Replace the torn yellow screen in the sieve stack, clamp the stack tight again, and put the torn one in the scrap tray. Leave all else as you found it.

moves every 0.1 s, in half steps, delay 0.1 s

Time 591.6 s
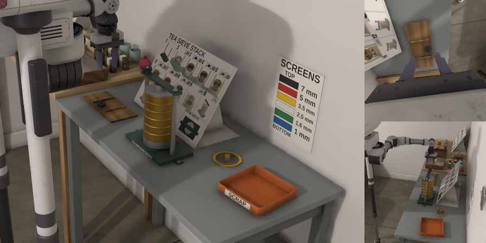C528 R441703719499600501418500442050e380648654

R555430440498568499500e504468500
R558438435498568499500
R562442433498566499500
R564452429500564500500
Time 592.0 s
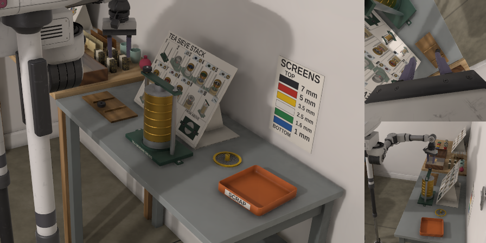C528 R453688706500600500401500490050e381641654

R568458427500562500500
R570468424497558501500
R568476423497554501500
R560486432500544500500
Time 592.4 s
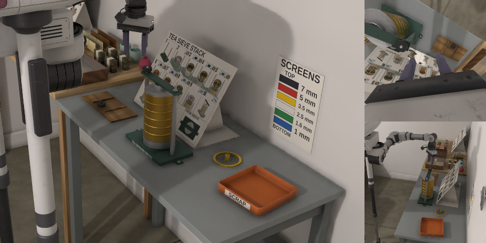C528 R468679690500600500406500535050e386637657

R549498446498534499500
R530516467498520499500
R515532484
R506542494500502500500
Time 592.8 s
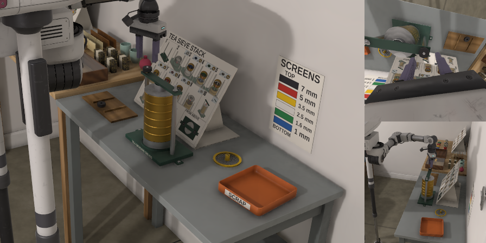C528 R477681680500600500416500555050e392636660

R501542498
R500532500
R499520502
hold
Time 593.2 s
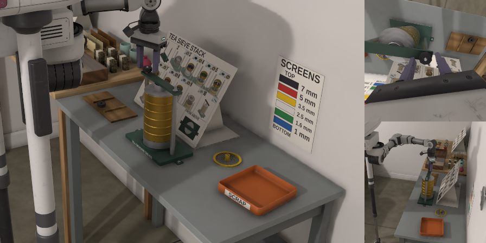C528 R478688679500600500417500555050e392641660

R500502500
R500500500
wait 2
R498500499
R498500496500500500469
hold
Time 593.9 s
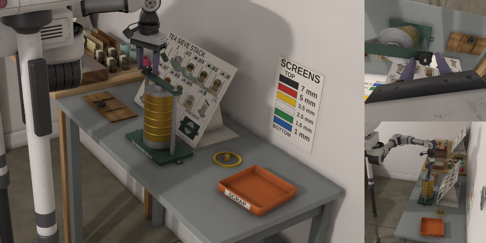C528 R478689680500600500417500555050e392641660

R500500500
hold
hold
hold
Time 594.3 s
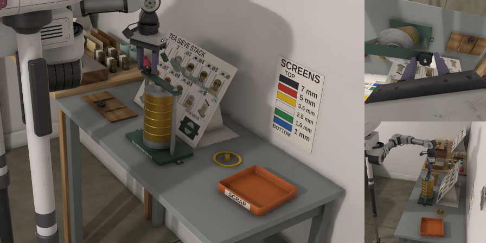C528 R477689679500600500417500555037e392641660

hold
hold
R500500500500498500500
R500500500500488500500
R500500500500474500500
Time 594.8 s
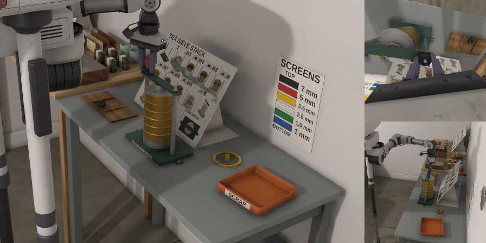C528 R477689679500600500416500554029e392641660

R500500500500458500500
R500500500500440500500
R500500500500416500500
R500500500500396500500
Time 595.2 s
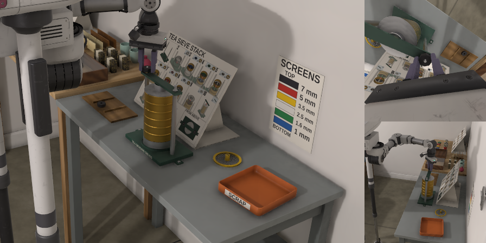C528 R477689679500600500402500519029e391640660

R500500500500386500500
R500500500500384500500
R500500500500386500500
R500500500500386500500
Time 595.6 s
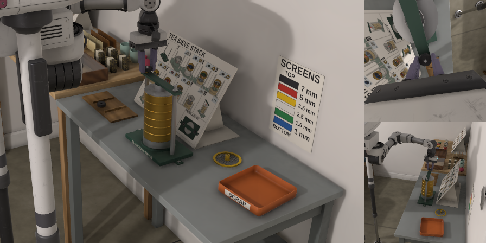C528 R477689679500600500421500439029e391636659

R500500500500386500500
R500500500500386500500e499488497
R500500500499386502500
R500500500499384502500
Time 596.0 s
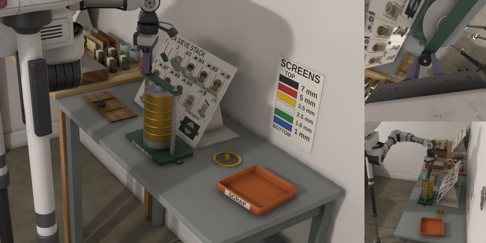C528 R477689679500600500495500400029e391632658

R498500499499384502500
R498500499499386502500
R498500499499386502500
R500500500499386502500
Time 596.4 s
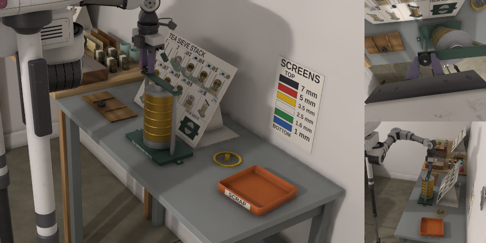C528 R477689679500600500573500432029e391627657

R500500500499386502500
R500500500499386502500
R500502500500386500500e502488497
R500502500500384500500e499506502
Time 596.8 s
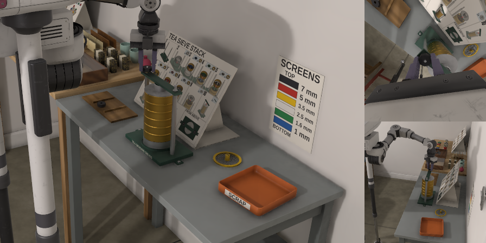C528 R477689679500600501599500511029e392621655

R500502500500384500500
R500502500498386499500e500500500
R500502500500386500500e498510503
R500502500500394500514
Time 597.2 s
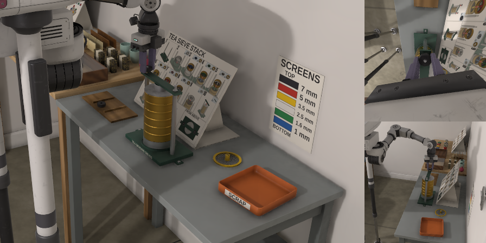C528 R477689679500600500555500583029e392620655

R500502500500434500510
R500502500500476500500
hold
hold
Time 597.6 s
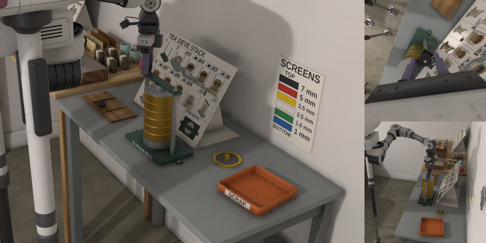C528 R477689679500600500518500598043e393619655

hold
hold
hold
R500500500498546499500
R500500500498594499500
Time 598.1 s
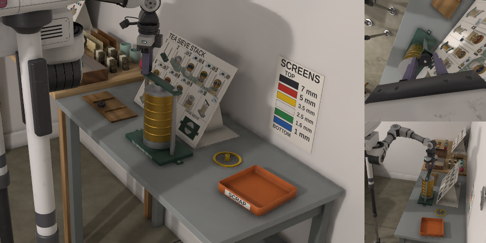C528 R477689679500600500522500597039e393619655

R500498500500610500500
R500498500500612500500
R500500500500612500500e497532508
R500500500501612498500
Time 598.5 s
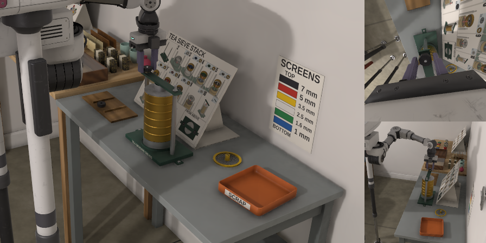C528 R477689679500600499587500549039e392624657

R500500500501612498500
R500500500500612500500
R501500498500612500500
R500500500500612500500
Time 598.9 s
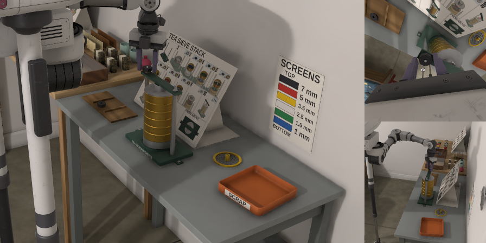C528 R477689679500600500595500467039e391630658

R500500500500612500500
R500500500500610500500
R500500500500610500500e500526504
R500500500500612500500
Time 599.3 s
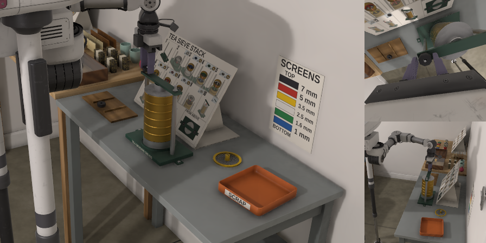C528 R477689679500600500539500408039e391634659

R500500500500612500500
R500502500500612500500
R500500500498612499500
R500500500498612499500
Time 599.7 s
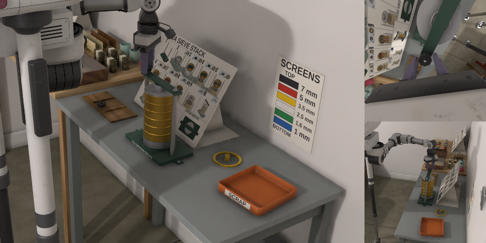C528 R477689679500600500456500410039e391639659

R500500500500612500500
R500500500500612500500
R500500500500610500500
R500502500500610500500
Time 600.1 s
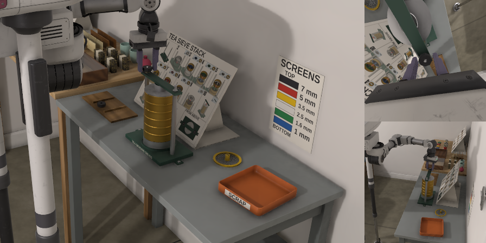C528 R477689679500600500404500473039e392642660

R500500500500612500500
R500500500501612498500
R500500500501612498500e495486497
R500500500500604500480
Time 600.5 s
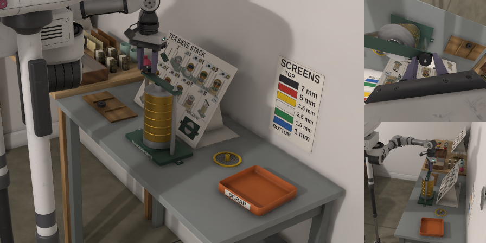C528 R477689679500600500416500554039e392644660

R500498500500564500500
R500500500500522500500
hold
R500500500500488500500
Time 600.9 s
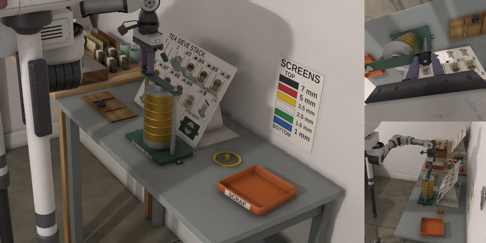C528 R477689679500600500443500582029e391643660

R500500500500450500500
R500500500499410502500
R500500500499392502500
R500500500499390502500
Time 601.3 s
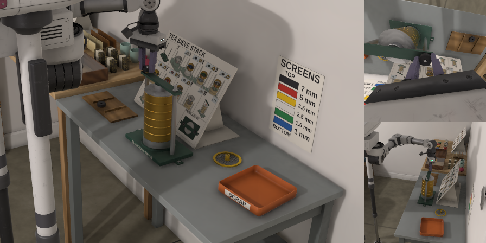C528 R477689679500600500412500548029e391641660

R500500500499388502500
R500500500499388502500
R500500500499388502500
R498500499499388502500
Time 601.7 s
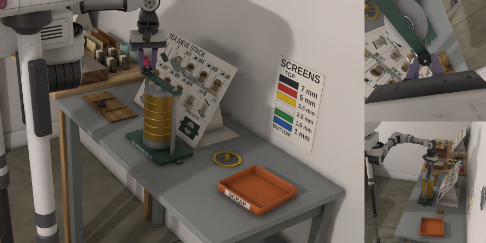C528 R477689679500600500406500466029e391638659

R498500499499388502500
R498502499499390502500
R498502499499390502500
R498502499499388502500
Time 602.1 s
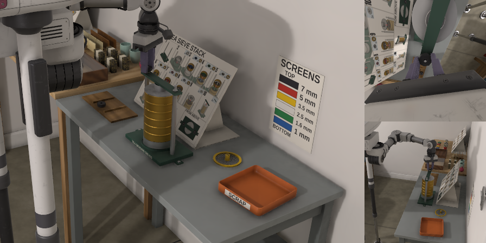C528 R477689679500600501462501407029e391633658

R498502499497388501500
R498502499498388499500
R498502499498388499500
R498502499498388499500
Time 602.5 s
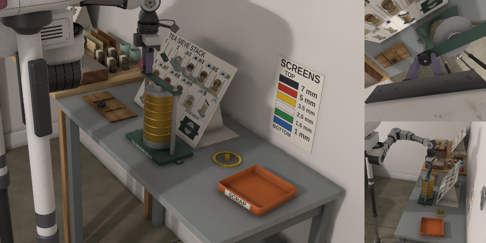C528 R477689679500600501544501410029e391628657

R498502499498390499500
R498502499498390499500
R498502499498388499500
R498502499498388499500e500502500
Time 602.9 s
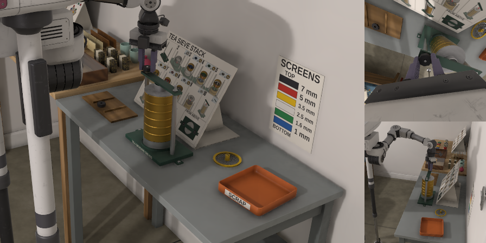C528 R477689679500600500596500473029e392621656

R498502499500388500500e496510502
R498502499500388500500
R498502499500388500500e499504502
R498502499500388500500
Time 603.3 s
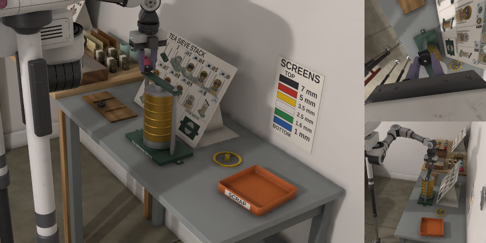C528 R477689679500600500584500554029e393620655

R500502500500390500500e502488497
R500502500500398500514
R500502500500436500510
R500502500500476500500
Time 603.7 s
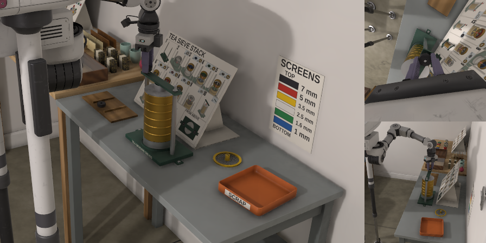C528 R477688679500600500523500597029e393618655

hold
hold
hold
hold
hold
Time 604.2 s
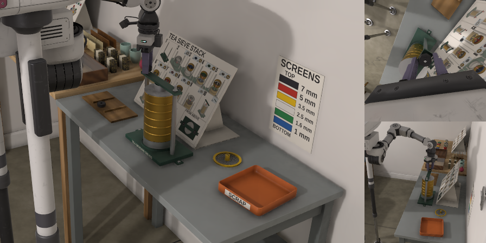C528 R477689679500600500518500598039e393617654

R500500500500548500500
R500500500500594500500
R500500500500610500500
R500500500500612500500
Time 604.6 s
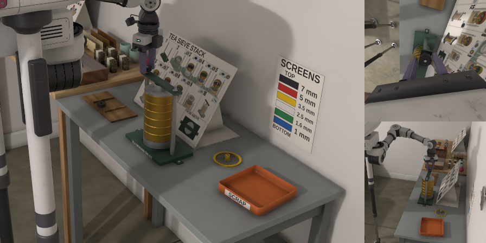C528 R477689679500600500559500581039e393619655

R500498500500612500500e496536510
R500500500500612500500
R500500500500612500500
R500500500500612500500
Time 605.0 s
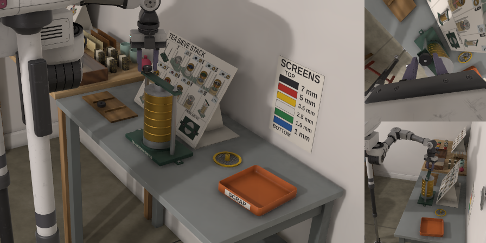C528 R477689679500600500600500509039e392627657

R501500498498612499500
R500500500500610500500
R500500500501610498500
R500500500500612500500
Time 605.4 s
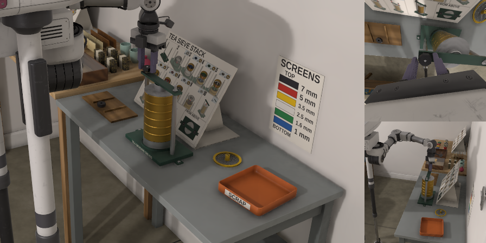C528 R477688679500600500573500432039e391631658

R500500500500612500500
R500500500500612500500
R500500500500612500500
R500500500500612500500e504524505
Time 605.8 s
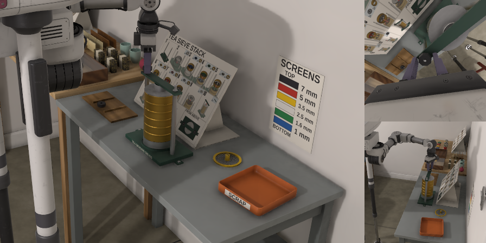C528 R477688679500600500497500400039e391635659

R500502500500612500500
R500502500500612500500
R500500500500612500500
R500500500500610500500
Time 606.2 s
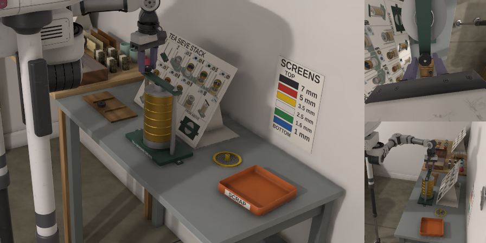C528 R477688679500600500423500436039e391640660

R500500500500610500500
R500500500500612500500
R500500500500612500500
R500500500500612500500
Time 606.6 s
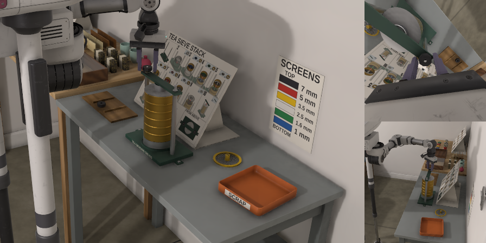C528 R477688679500600500401500515039e391643660

R500500500500612500500
R500500500500604500480e503516502
R500500500500564500500
hold
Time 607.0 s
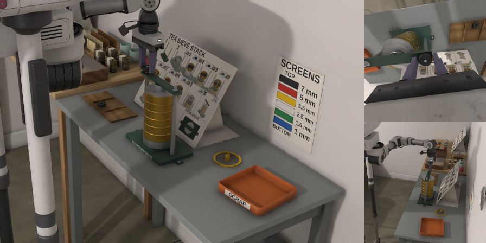C528 R477688679500600500440500580039e392645660

R500500500
R500500500500490500500
R501500498500450500500e495476497
R500500500500410500500e494454494
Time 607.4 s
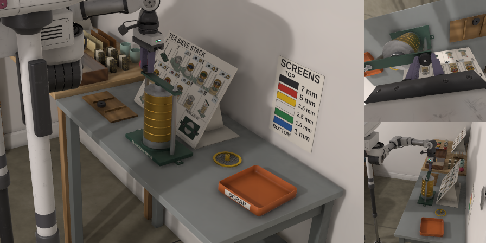C528 R477688679500600500437500577029e392646660

R500500500500392500500
R500500500500388500500
R500500500500388500500
R500500500500390500500
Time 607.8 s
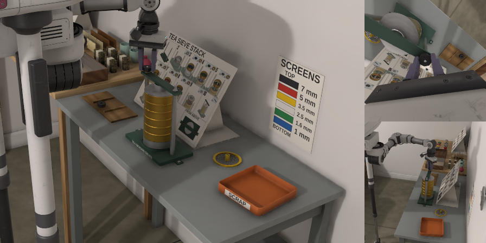C528 R477688679500600500400500508029e391639659

R500500500499390502500
R500500500499388502500
R500500500500388500500
R498500499500388500500
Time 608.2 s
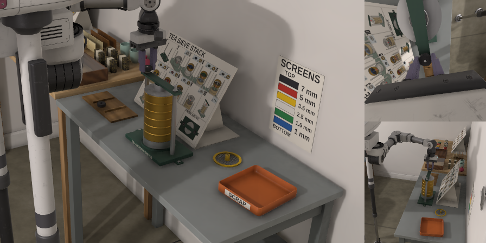C528 R477688679500600500428500431029e391634659

R498500499499388502500
R498500499499388502500
R498500499500390500500e501492498
R498500499500390500500
